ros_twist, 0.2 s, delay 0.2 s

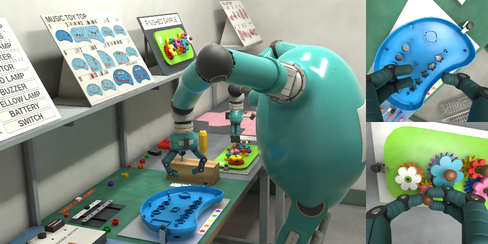R 335 -252 53, 0 0 -100, -25 97 0, 5, tips 0 -14 130, 12 8 130, -12 9 130. L 278 361 123, 0 0 -100, -78 -63 0, 44, tips 0 31 129, 12 -30 130, -12 -30 131. Base. Camera -385 1658 677, 44 -86 -25, -89 -45 -3

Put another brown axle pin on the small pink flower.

right_twist: {linear: {x: 0.000, y: 0.000, z: 0.000}, angular: {x: 0.00, y: 0.00, z: 0.00}}
right_gripper: {position: 0.004}
right_thumb: {thumb_x: 0.000, thumb_y: -0.019, thumb_z: 0.011}
right_index: {index_x: 0.000, index_y: 0.010, index_z: 0.006}
right_middle: {middle_x: 0.000, middle_y: 0.010, middle_z: 0.002}
left_twist: {linear: {x: 0.000, y: 0.000, z: 0.000}, angular: {x: 0.00, y: 0.00, z: 0.00}}
left_gripper: {position: 0.044}
left_thumb: {thumb_x: 0.000, thumb_y: 0.000, thumb_z: 0.000}
left_index: {index_x: 0.000, index_y: 0.000, index_z: 0.000}
left_middle: {middle_x: 0.000, middle_y: 0.000, middle_z: 0.000}
cmd_vel: {linear: {x: 0.000, y: 0.000}, angular: {z: 0.00}}
